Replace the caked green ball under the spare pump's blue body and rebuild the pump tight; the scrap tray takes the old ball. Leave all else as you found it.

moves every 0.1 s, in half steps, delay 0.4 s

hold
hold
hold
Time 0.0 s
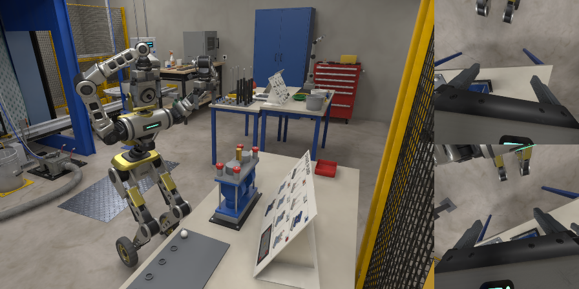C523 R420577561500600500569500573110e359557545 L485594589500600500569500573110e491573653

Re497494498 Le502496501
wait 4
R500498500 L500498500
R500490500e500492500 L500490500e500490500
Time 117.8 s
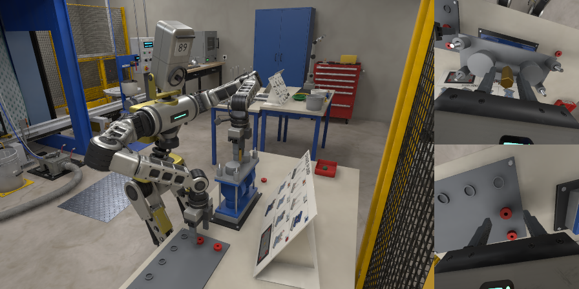C523 R483669439500600501547499588053e420583424 L520620493500600500545500589044e539559562

L500488500
L500470500
L501448498
L509442511
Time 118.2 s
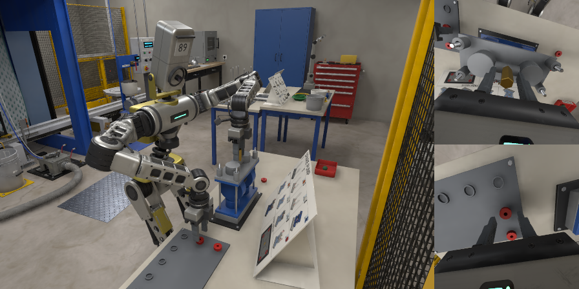C523 R484669439500600500547500588045e420583424 L520620493500600500545500589044e539559562

L525462538500496500500
L545482566500482500500
L564494591500452500500e522492596
L574500605500424500500e517492612
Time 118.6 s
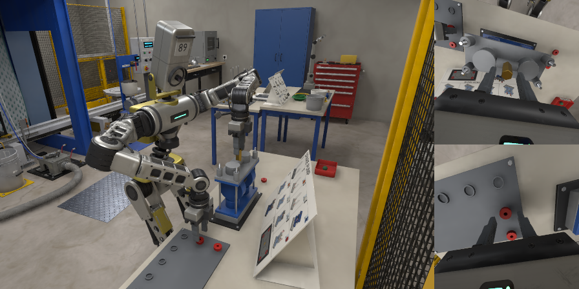C523 R484669439500600500547500588045e420583424 L521612493500600500545500589044e538557563

L577502609500404500500e511498613
L573510606502394501500e504504606
L568526603502390501500e499512603
L564556598503390499500e498526593
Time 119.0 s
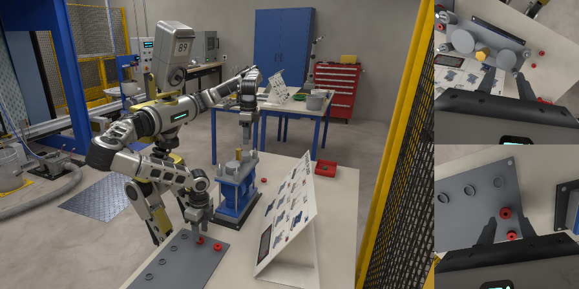C523 R484669439500600500547500588045e420583424 L532609508500600500522500597044e542555577

L564596588501390498500e502542576
L553624569500390500500e506548552
L528632540500390500500e512550525
L509630518501390498500e519556503
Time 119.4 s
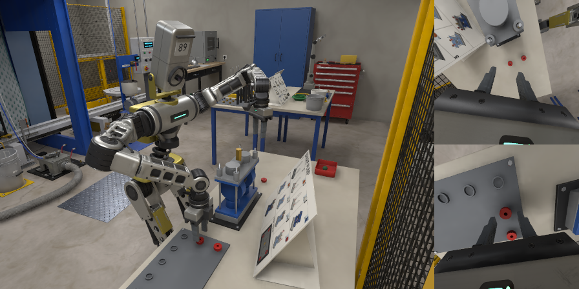C523 R484669439500600500547500588045e420583424 L547613531500600500447500585044e543556601

L503626507501388498500e523564491
L503622502500388500500e521562487
L506616499500388500500e518558481
L504596498500390500500e513554484
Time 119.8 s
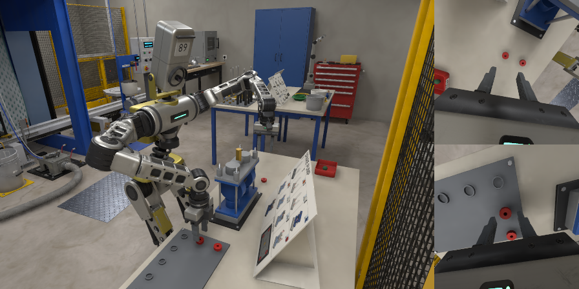C523 R484669439500600500547500588045e420583424 L556639544500600500402500519044e544565613

L502562501498390499500e506540494
L501530503499390497500
L499508502501392498500
L500500500500408500500
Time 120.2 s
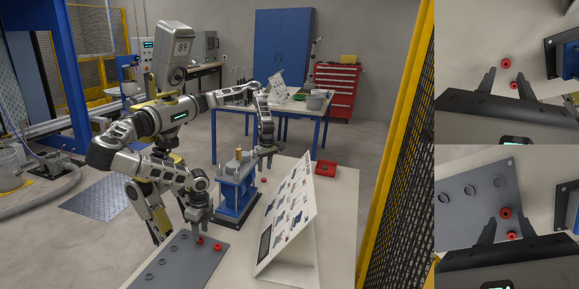C523 R484669439500600500547500588045e420583424 L557665544499600501419500441044e549579610

L500498500500440500500
L499498502500468500500
hold
hold
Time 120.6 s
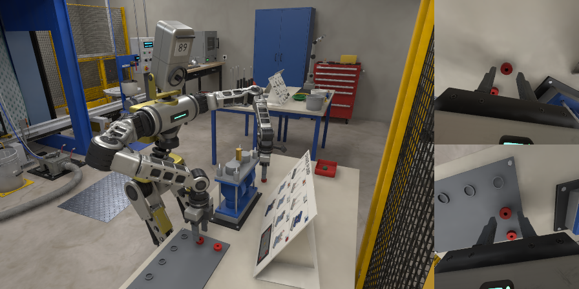C523 R484669439500600500547500588045e420583424 L557671544500600500486500401044e550584609

hold
hold
hold
hold
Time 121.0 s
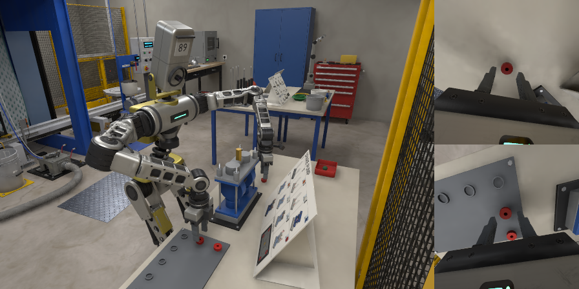C523 R484669439500600500547500588045e420583424 L556670545500600500507500400044e549585609

R501502498
hold
R500500500
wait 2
L500504500
R500502500 L498508499
R500514500 L500518500
R500526500 L502526501
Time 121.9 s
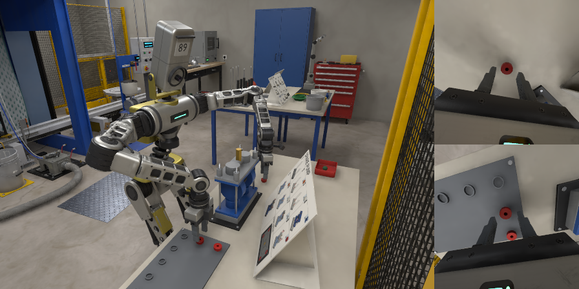C523 R484669439500600500547500588045e420583424 L556670545500600500507500400044e549585609

R500530500 L502528501e503506488
R498524499e503518499 L500524500
R498514496e494520498 L501514498
Re491516499 L498506499
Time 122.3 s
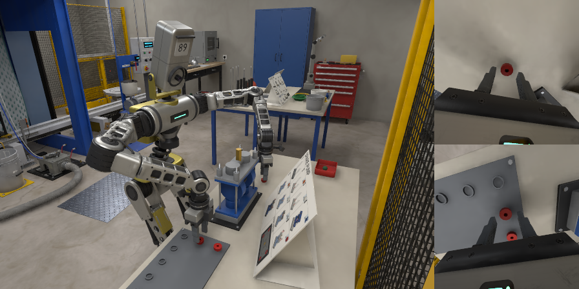C523 R484672439500600500547500588045e421584424 L556674545500600500507500400044e550586608

hold
hold
hold
hold
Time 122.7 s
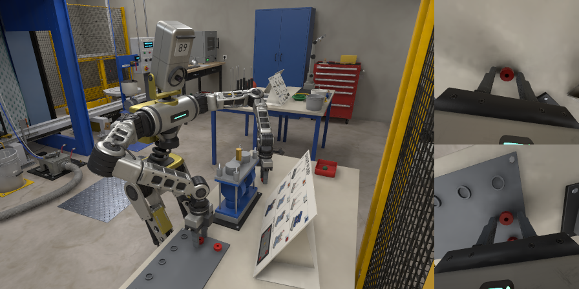C523 R483676438500600500547500588045e421587424 L557677544500600500507500400044e550587607

R500500500501500498460 L500500500500500500460
R500500500500500500460 L502500501500500500460
R500502500500500500472 L500500500500500500470
hold
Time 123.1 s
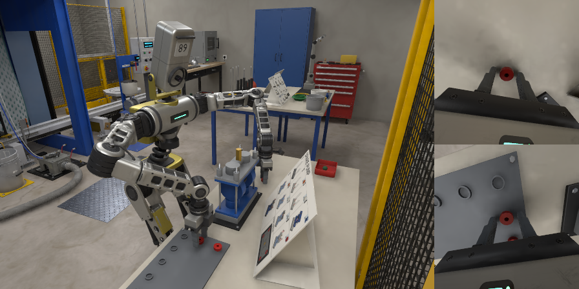C523 R483676438500600500547500588045e421588424 L556677544500600500507500400044e550587607

R500500500
R500488500 L500488500
R500470500 L500472500
R502432501 L499432497500498500500e494468516
R502394501500498500500 L498392496500496500500e490454522
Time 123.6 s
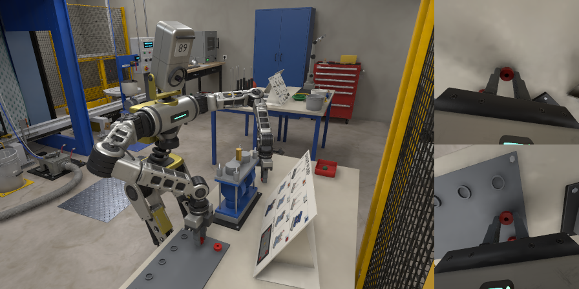C523 R483676438500600500547500588028e421588424 L556677544500600500507500400027e550587607

R498372499500494500500 L499368497500490500500e486446524
R493366496499488502500 L500362500500484500500e483448525
R496364499499480502500 L502362501502472501500e483448518
R501362510502474501500 L498364499502460501500e483450511
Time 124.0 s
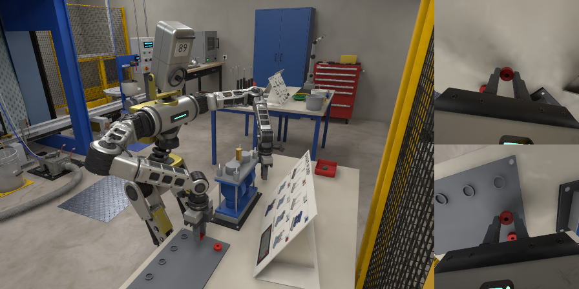C523 R484665438500600500547499588028e417583424 L556667544500600500508500400027e549581611

R514364529502470501500 L489368481502450501500e488446489
R528370548499466502500 L475374455500446500500e491436460
R541404573499464502500 L461404428500446500500
R548446594502466501500 L452440410500446500500
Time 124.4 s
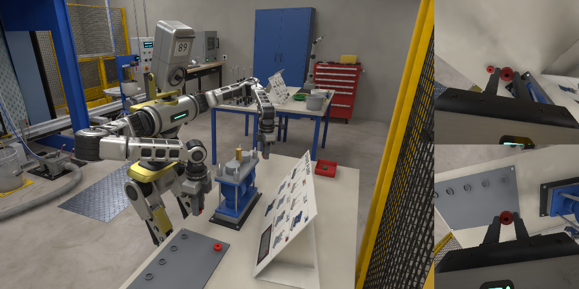C523 R483640438501600500540500592028e412576425 L556641544500600500519500402027e546573614

R553482600502468501500 L449474404502452501500
R553502598500472500500e579472526 L451492407499460502500
R543506586501480498500 L458500422497470501500
R533502570501486498500 L466502439497480501500
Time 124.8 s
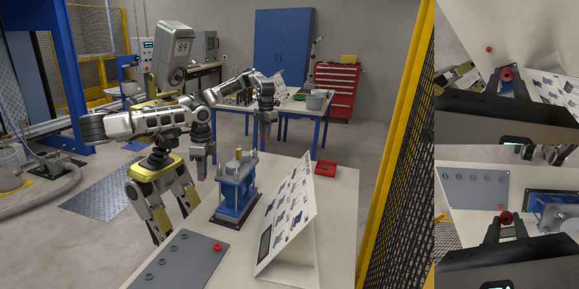C523 R488614448500600500516500599028e419565428 L551616535500600500555499416027e544560607

R521506545 L480508465
R511512519 L494514487500498500500
R504512505 L502512497
R500508500 L501508498
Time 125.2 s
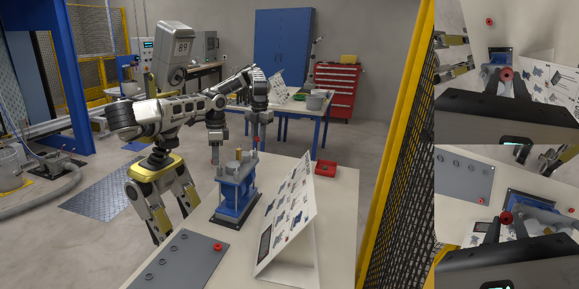C523 R498612468500600500496500600028e436559433 L541612516500600500577500437027e543554588

R498504499
L502502501
hold
hold
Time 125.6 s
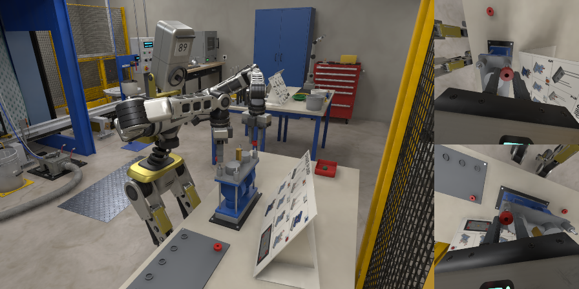C523 R501614475500600500493500600028e441559435 L539614511500600500580500440027e542554583

hold
hold
R500502500 L500502500
R502504501 L500504500
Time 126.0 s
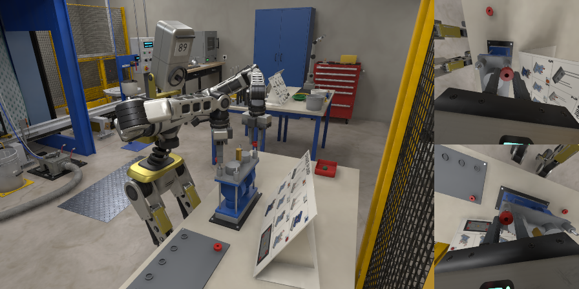C523 R501614474500600500493500600028e441559435 L539615511500600500580500440027e542554583

R502506501 L500508500
R500506500 L500508500
R499506502 L500508500
R499506502
L500502500
hold
